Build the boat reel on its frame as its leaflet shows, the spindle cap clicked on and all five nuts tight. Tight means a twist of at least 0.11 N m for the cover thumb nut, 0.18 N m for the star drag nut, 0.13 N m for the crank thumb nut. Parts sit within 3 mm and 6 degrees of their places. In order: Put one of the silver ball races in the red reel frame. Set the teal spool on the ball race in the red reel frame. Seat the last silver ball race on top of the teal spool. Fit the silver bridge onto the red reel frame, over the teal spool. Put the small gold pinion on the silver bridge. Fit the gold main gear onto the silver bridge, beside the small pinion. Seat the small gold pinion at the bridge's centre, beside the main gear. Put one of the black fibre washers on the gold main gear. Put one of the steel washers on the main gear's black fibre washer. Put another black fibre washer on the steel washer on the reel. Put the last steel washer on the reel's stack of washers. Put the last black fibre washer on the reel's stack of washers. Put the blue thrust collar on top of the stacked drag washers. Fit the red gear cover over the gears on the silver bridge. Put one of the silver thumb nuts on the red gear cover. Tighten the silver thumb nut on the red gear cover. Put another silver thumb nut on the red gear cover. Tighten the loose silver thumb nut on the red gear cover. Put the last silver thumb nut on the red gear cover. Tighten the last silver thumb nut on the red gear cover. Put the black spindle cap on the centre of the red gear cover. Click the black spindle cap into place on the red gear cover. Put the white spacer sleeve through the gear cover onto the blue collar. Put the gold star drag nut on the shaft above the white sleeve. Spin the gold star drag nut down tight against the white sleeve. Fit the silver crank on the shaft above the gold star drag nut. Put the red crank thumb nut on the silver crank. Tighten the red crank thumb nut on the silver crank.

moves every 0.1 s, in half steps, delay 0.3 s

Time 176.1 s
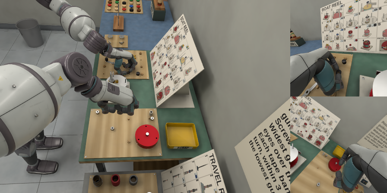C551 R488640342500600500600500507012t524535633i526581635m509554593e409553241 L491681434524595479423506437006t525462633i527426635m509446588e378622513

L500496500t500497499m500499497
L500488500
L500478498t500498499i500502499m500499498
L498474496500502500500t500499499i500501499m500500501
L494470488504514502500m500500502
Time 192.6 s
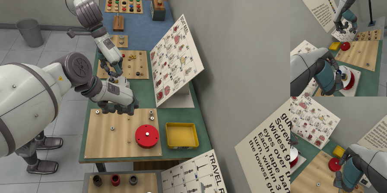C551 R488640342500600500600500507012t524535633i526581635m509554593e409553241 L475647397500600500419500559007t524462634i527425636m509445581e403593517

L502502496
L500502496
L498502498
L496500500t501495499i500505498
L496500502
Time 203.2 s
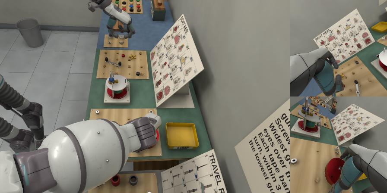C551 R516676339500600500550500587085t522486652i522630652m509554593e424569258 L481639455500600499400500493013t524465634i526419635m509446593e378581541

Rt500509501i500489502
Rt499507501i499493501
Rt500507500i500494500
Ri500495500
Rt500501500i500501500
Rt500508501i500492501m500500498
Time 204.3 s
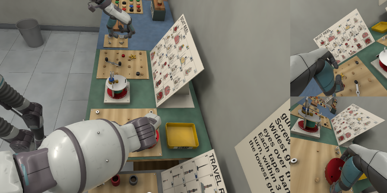C551 R516676339500600500550500587063t521500653i521614655m509554591e424569258 L481639455500600499400500493013t524465634i526419635m509446593e378581541

Rm500500496
Rm500500496
R500498500 L498500502
R500488500m500500496 L496496512
R500474502502502500500e502480494 L492492528
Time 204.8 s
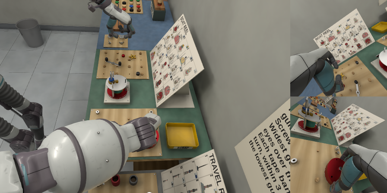C551 R516676339500600500550500587062t522501653i521614655m509554585e424569258 L481639455500600499400500493013t524465634i526419635m509446593e378581541

R494460510502508500500 L482486550
R486452522500516500500m500502498 L477484568
R480454532500522500500 L477484566
R476462536500526502500 L482488554
R474470538500528502500e502466496 L488492540
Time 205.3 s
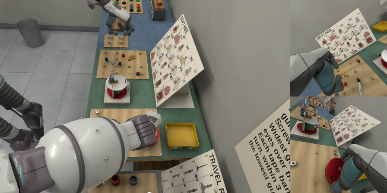C551 R516671340500600500552500586062t522501653i521614655m509554580e424564256 L479638460500600500400500493013t524465634i526419635m509446593e374578545

R476468540500530500500e490500488 L492494526
R474466540500532500500e482526484 L494494516
R472464542500534500500
R472456546500538500500
R472456550500538500500
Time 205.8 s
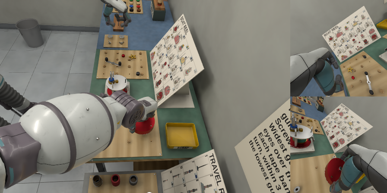C551 R510661349500600500571500571063t522501653i521614655m509556578e424555254 L475635473500600499400500493013t524465634i526419635m509446593e363571551

R470460552500538500500
R470458550500538500500
R470458548498538500500
R470460548498538500500e530504536 L500500500
R468460550498538500500e536502542
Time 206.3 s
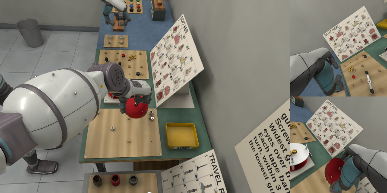C551 R502650361500600500590500543063t522501653i521614655m509556578e422561254 L474634474500600499400500493013t524465634i526419635m509446593e362571551

R468460552498538500500e538502550
R468460552498538500500e540502556
R468460552498538500500e543500562
R468466552498538502500e545504568
R466476554498538502500e547510578
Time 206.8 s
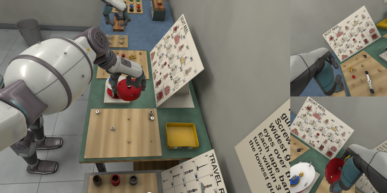C551 R495640372500600500599500513063t522501653i521614655m509556578e430563263 L474635474500600500400500493013t524465634i526419635m509446593e362571551

R464486558496538502500t499525500e549500586
R463498560496538504500e547504594
R465500560496536502500e539512594
R468516550498534502500e529526584
R476524536498532502500e525514570
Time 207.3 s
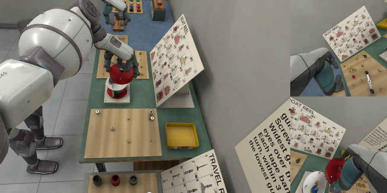C551 R485632387501600500597499474063t521501653i521614655m509556578e440564280 L474635474500600500400500493013t524465634i526419635m509446593e362571551

R488526518498522502500e518498546
R496520506498510502500e510488524
R500512498e504492508
hold
hold
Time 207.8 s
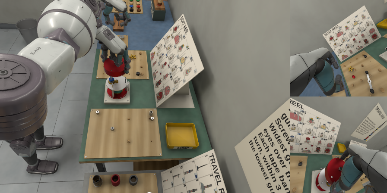C551 R479635398500600499585500447063t520501653i521614655m509556578e448567299 L474634474500600499400500493013t524465634i526419635m509446593e362571551

Rt502524500
R500500502
R500508502500504500500
R500514500502508500500
R500524500
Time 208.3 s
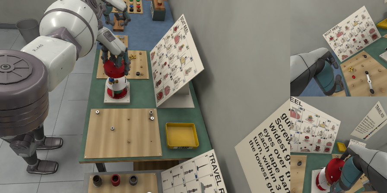C551 R479636398499600498584500446063t520501653i521613655m509556578e448566300 L474634474500600499400500493013t524465634i526419635m509446593e362571551

R500530500
R500536500
R500538500e496514506
R500540500e498514506
R500536500e496514506
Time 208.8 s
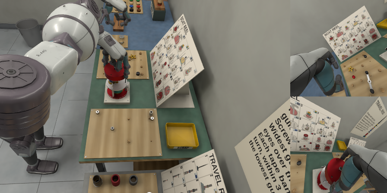C551 R479642398499600499582500443063t521501653i521613655m509556578e448569301 L474634474500600499400500493013t524465634i526419635m509446593e362571551

R500530500
R500514500500500498500
R498508498
hold
hold
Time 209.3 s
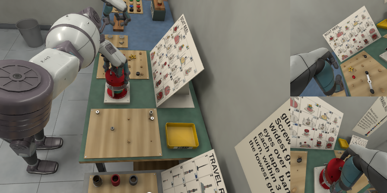C551 R479650398499600499582500443063t521501653i521613655m509556578e447573302 L475634474500600499400500493013t524465634i526419635m509446593e362571551

R500500500
R500502500
R500506500
R500510500500498498500
R500512498
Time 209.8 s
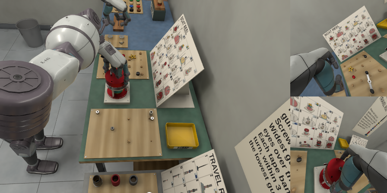C551 R479651398500600499582500443063t521501653i521613655m509556578e446574302 L474634474500600499400500493013t524465634i526419635m509446593e362571551

R500512498
hold
hold
hold
hold
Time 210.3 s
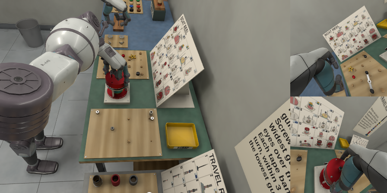C551 R479654398500600499583499444063t521501653i521614655m509556578e446575302 L474634474500600499400500493013t524465634i526419635m509446593e362571551

R500504500
R500506500
R500508500
R500506500
hold
hold
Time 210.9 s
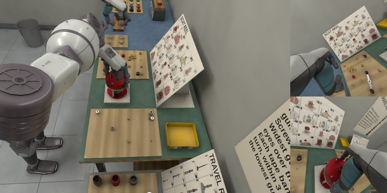C551 R479655398500600499583499444063t521501653i521614655m509556578e446576302 L474635474500600499400500493013t524465634i526419635m509446593e362571551

hold
Rt501512501i501488501
Rt499500500i500499500
Rt500499500i500501500
hold
Rt500499500i500500501
hold
Rt500495500i500504500m500500501
Rt500492500i500509499m500499506
Rt501491500i500511498m500499507
Ri500506499m500500507
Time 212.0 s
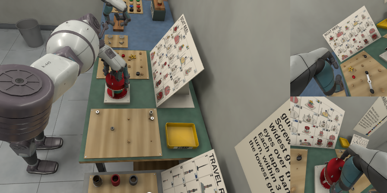C551 R479656398500600499583499444068t521498653i522617655m509556578e446576302 L474634474500600499400500493013t524465634i526419635m509446593e362571551

Rm500500507
Rm500500507
R500494500m500499506
R500484500
R500466500e506480496
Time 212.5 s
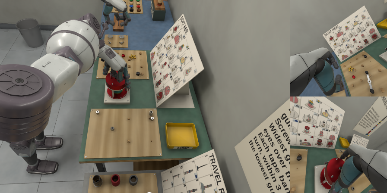C551 R479656398500600499583499444082t522489653i522627654m509555588e446576302 L474634474500600499400500493013t524465634i526419635m509446593e362571551

R500448500e508470494
R500436498e508466492
R500434496e506466488
R502444476500496502500e498466466
R506462442500488502500e483466428
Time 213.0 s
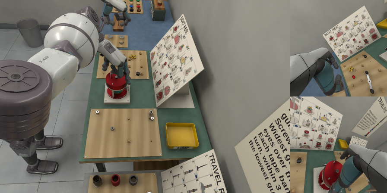C551 R479647398501600499583499444081t522489653i522627654m509554593e447572301 L474634474500600499400500493013t524465634i526419635m509446593e362571551

R507478414500482500500e469466402
R505484408500480500500e459470396
R505486418500482500500e459472408
R503488434502486500500e463478426
R502494454500490502500e472486446
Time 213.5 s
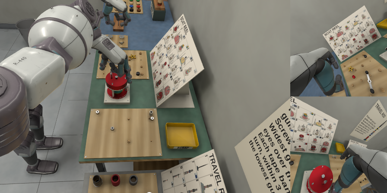C551 R480636385501600499588499452081t522489653i522627654m509554593e444564288 L474635474500600499400500493013t524465634i526419635m509446593e362571551

R504494472e482490466
R504496486500498500500
R500502494
hold
hold
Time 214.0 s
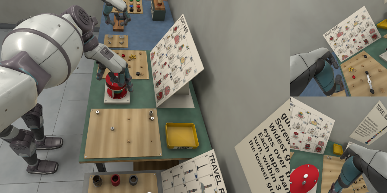C551 R481634371500600499592500461081t522489653i522627654m509554593e436558270 L474634474500600499400500493013t524465634i526419635m509446593e362571551

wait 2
Ri500501500
Rt500499500i500502500
Rt500498499i500502499
Ri500502499
hold
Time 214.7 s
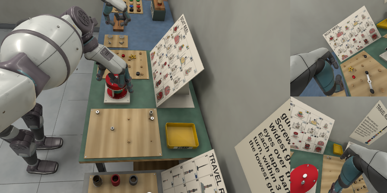C551 R481634371500600500592500461082t522489653i521627654m509554593e435558270 L474634474500600499400500493013t524465634i526419635m509446593e362571551

hold
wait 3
R500508494t500506502i500490502
R498520486t500510502i500487502
R496542474500502500500t500512501i500485501
R494560464t500511500i500488500e480522478
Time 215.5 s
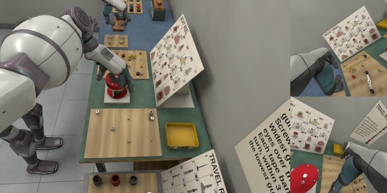C551 R481634371500600500592500461085t522486652i521629653m509554593e435558270 L474634474500600499400500493013t524465634i526419635m509446593e362571551

R494574456500502500500i500489500e476526474
R494578452502504500500i500490497e472528472
R492584450t499487498i500489491e470532472
R492582450500504500500i502490486e470530474
R492578452i503491484e472530478
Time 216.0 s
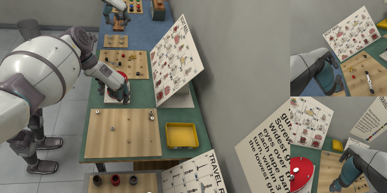C551 R480648363500600499592500460058t522503654i522608654m509554593e431563265 L474634474500600499400500493013t524465634i526419635m509446593e362571551

R494570456500504498500i503491490e476526480
R492560464i502491495e480522484
R496546472i501490499e484516488
R498528482i500494499e490508492
R496520490i500495500
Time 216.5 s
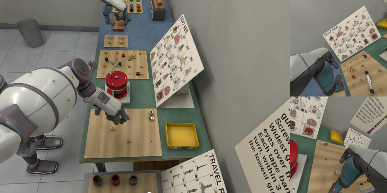C551 R477669350499600500590500457062t521490653i525591636m509554593e424571259 L474635474500600499400500493013t524465634i526419635m509446593e362571551

R498510496t500506501i500498499
R502502498500502500500t500518503i501492497m500500497
Rt500503500i500498500m499500500
Rt500501499m500500501
Rt500500499m500500502
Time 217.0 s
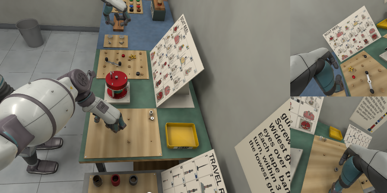C551 R477674347500600500590500456055t521493653i526581635m509554593e421573257 L474634474500600499400500493013t524465634i526419635m509446593e362571551

Rt500506499
Rt500509500
Rt500508500
Rt500506500
Rt500506500
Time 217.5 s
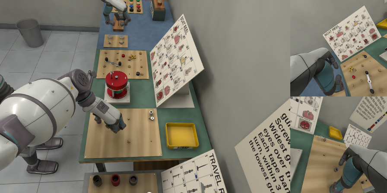C551 R477675347500600500590500456045t521502654i526580635m509554593e421573257 L474634474500600499400500493013t524465634i526419635m509446593e362571551

Rt500507496
Rt500503499
hold
Rt500502496
Rt502508487
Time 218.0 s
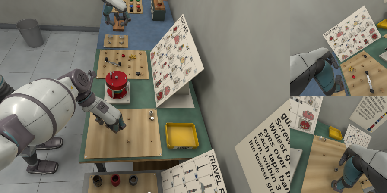C551 R477675347500600500590500456034t522513652i526580635m509554593e421573257 L474634474500600499400500493013t524465634i526419635m509446593e362571551

Rt503511482
Rt502511486
Rt500510492
Rt500509497
Rt500507499
hold
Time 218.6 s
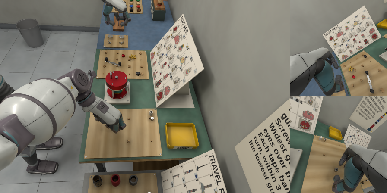C551 R477675347500600500590500456022t524524636i526580635m509554593e421573257 L474634474500600499400500493013t524465634i526419635m509446593e362571551

Rt500503500
Rt500503500
Rt501504498i501494498m500500499
Rt500499500i500501500
Rt500500501m500501500
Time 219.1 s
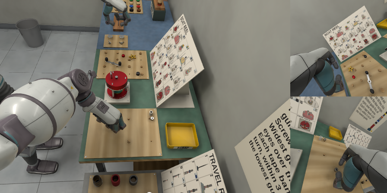C551 R477675347500600500590500456013t524534633i526580635m509554593e421573257 L474634474500600499400500493013t524465634i526419635m509446593e362571551

Rt500500501i500503501m500500501
hold
hold
R502510498
R506520498
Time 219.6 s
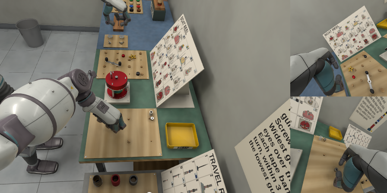C551 R477675347500600500590500456011t524536633i526580635m509554593e421573257 L474634474500600499400500493013t524465634i526419635m509446593e362571551

R506528496 L500500500
R506528498502498500500
R504526498
R502518498
hold
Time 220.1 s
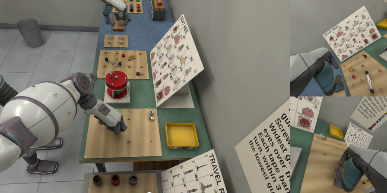C551 R478679346500600500590500456010t524537633i526580635m509554593e421575258 L474634474500600499400500493013t524465634i526419635m509446593e362571551

hold
R500502500
Rt500504500i500497500
Rt500505500i500495500
Rt500505500
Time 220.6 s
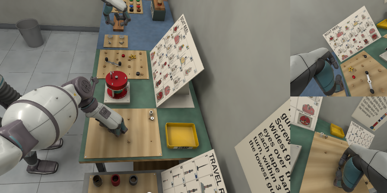C551 R479682346500600501590500457010t524537633i526580635m509554593e421577258 L474634474500600499400500493013t524465634i526419635m509446593e362571551

Ri501495500
Rt500502500i501495500
Rt500498500i500499500
Rt500500499i500499499m500500498
Rt500503498i500497498m500499496
R500500500
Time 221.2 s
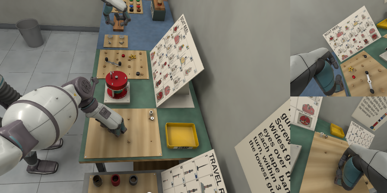C551 R479682346500600501590500456002t524542633i527574635m509554593e421577258 L474634474500600499400500493013t524465634i526419635m509446593e362571551

Rt501506498i501495498m500500496
Rm500500496
Rm500500496
Rm500500496
R500494500m500500496
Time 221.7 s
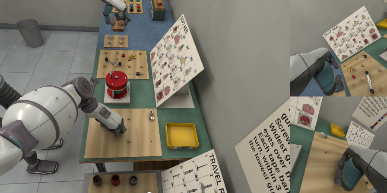C551 R479682346500600501590500457001t524542632i527573635m509554588e421577258 L474634474500600499400500493013t524465634i526419635m509446593e362571551

R500484500m500500496e504486498
R500468506e508482500
R504454518500502500500m500501497e512482506
R506442534500504500500e520484518
R510430552500506500500e532482530
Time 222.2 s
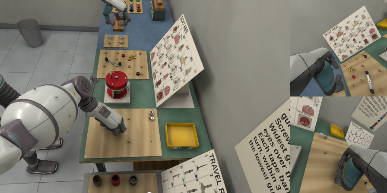C551 R479680346500600501590500456001t525542633i527573635m509554582e421576258 L474634474500600499400500493013t524465634i526419635m509446593e362571551

R513426562498506500500m500501498e538482542
R515424568498506502500e542482548
R515418568500506502500e542478550
R511424566500508502500e542480550
R513426570500508500500e542480558
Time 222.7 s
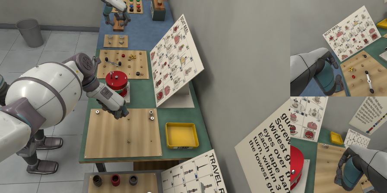C551 R481663357501600500588500453001t525542633i527573635m509555579e427572263 L474634474500600500400500493013t524465634i526419635m509446593e362571551

R517434576500506500500e545482568
R519452586498506500500e547492580
R519480594498506502500e545508594
R519496598500506500500e539514598
R517508590500506500500e531516594
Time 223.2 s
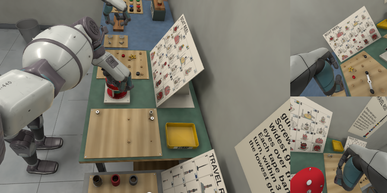C551 R485644376500600501585500447001t525542632i527573635m509556578e438566277 L474634474500600500400500493013t524465634i526419635m509446593e362571551

R513524566500506498500e521522572
R506538532500506498500e508524542
R502542508
R500530500
R500516498
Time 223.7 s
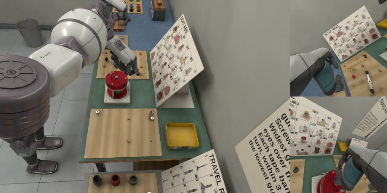C551 R489646398500600500582500442001t525542632i527573635m509556578e447569301 L474635475500600499400500493013t524465634i526419635m509446593e362571551

hold
hold
hold
hold
R500508498
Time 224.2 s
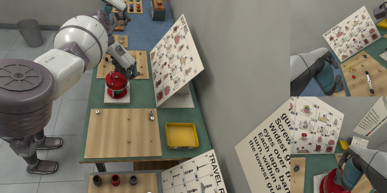C551 R489651398500600500581500441001t525542632i527573635m509556578e447573303 L474634474500600500400500493013t524465634i526419635m509446593e362571551

R500514498
R500518498
R500514500
R500508500
hold
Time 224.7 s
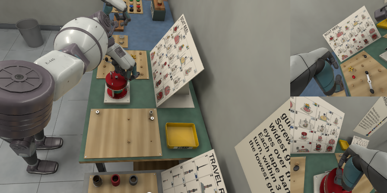C551 R489653398500600500581500442001t525542632i527573635m509556578e447574303 L474634474500600499400500493013t524465634i526419635m509446593e362571551

R500500500
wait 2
R500504500
R500508500500506500500
R498508502500530500500e502518528
R498508502500558502500e504526550
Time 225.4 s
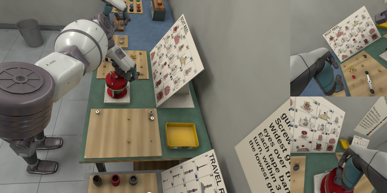C551 R489655398500600500581500442002t525542633i527573635m509556578e446575303 L474634474500600499400500493013t524465634i526419635m509446593e362571551

R498508504500572502500e513508564
R498506504500574502500e521480568
R498504504498572500500e523462566
R498504502498568502500e521462560
R500504502498544502500
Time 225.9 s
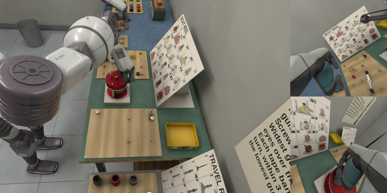C551 R488656398500600501551501414001t524543632i527573634m509556578e448578311 L474634474500600500400500493013t524465634i526419635m509446593e362571551

Re504490518
hold
hold
Rt501503499i500497499
Rt500501500i500499500
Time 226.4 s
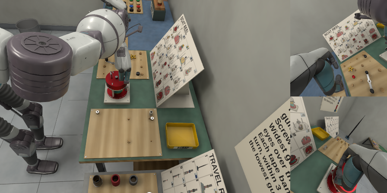C551 R488655399501600500514500401001t524542632i527573634m509556578e451571322 L474634474500600499400500493013t524465634i526419635m509446593e362571551

Rt500499500i500501500
hold
Rt500499500i500501500
Rt500499500i500501500
Rt500498500i499503501
Rt501497500i500503501
Ri500503501
R498502500500502500500t500499500i500503501
Rt500501500
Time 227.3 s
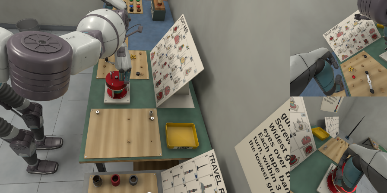C551 R488656399500600500514500401004t524540632i527574634m509556578e451571323 L474634474500600499400500493013t524465634i526419635m509446593e362571551

R502500498e502492500
R504498496500492500500i499502501e508472498
R504498496500458500500e510448482
R504498496500422500500e508438462
R502498496500402500500
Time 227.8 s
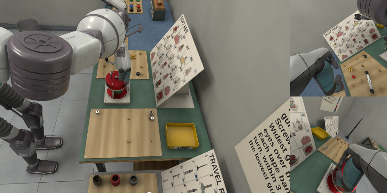C551 R488656399500600500513500401007t525539632i527576634m509556578e452570323 L474634474500600499400500493013t524465634i526419635m509446593e362571551

R502500496500398500500i501499500
R500500496502428500500
R500498498502468500500
Ri500499500
Rt499500501i499500501m500499510
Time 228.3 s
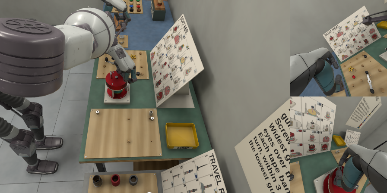C551 R489656398500600499572500430007t525539632i527578635m509556578e453557313 L474634474500600499400500493013t524465634i526419635m509446593e362571551

Rt499504501i499497501m500499515
Rt500501500i499500500
Rt501507497i501494497m500500504
Rt502513493i503488493m500500496
Rt503520490i504482490m500499496
